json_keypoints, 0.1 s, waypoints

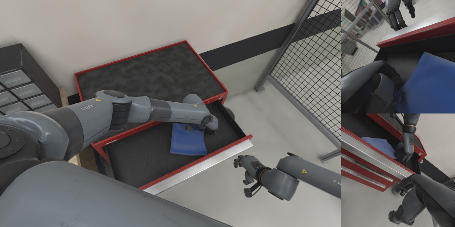R 393 -192 902, -6 -6 -100, 86 50 -8, 52, tips 16 13 123, 27 81 124, 6 81 125, -16 81 121. L 551 1 873, 11 14 -98, -13 98 13, 21, tips 17 -28 123, 25 -65 124, 6 -65 124, -14 -66 121. Camera 115 23 1663, 50 18 -84, 34 -94 0
{"right": {"points": [399.9, -185.4, 1021.2, 361.5, -210.6, 904.6, 423.6, -174.1, 898.6], "thumb": [16.5, 12.5, 123.2], "index": [26.7, 81.1, 124.4], "middle": [5.6, 81.4, 124.6], "ring": [-15.7, 81.3, 121.1]}, "left": {"points": [537.6, -16.6, 991.4, 547.9, 20.7, 876.0, 553.3, -19.6, 870.7], "thumb": [16.9, -27.8, 123.4], "index": [25.2, -65.2, 124.4], "middle": [5.6, -65.4, 124.2], "ring": [-14.3, -65.9, 120.7]}}

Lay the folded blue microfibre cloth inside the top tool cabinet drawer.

{"right": {"points": [400.4, -186.1, 1022.0, 361.7, -211.1, 905.5, 424.1, -175.2, 899.4], "thumb": [16.6, 12.9, 123.2], "index": [26.5, 80.8, 124.4], "middle": [5.6, 80.9, 124.6], "ring": [-15.6, 81.5, 121.1]}, "left": {"points": [536.5, -13.8, 989.5, 547.2, 20.2, 873.6, 551.7, -13.3, 869.2], "thumb": [16.8, -32.8, 123.4], "index": [25.2, -61.2, 124.4], "middle": [5.6, -61.4, 124.2], "ring": [-14.3, -61.9, 120.7]}}
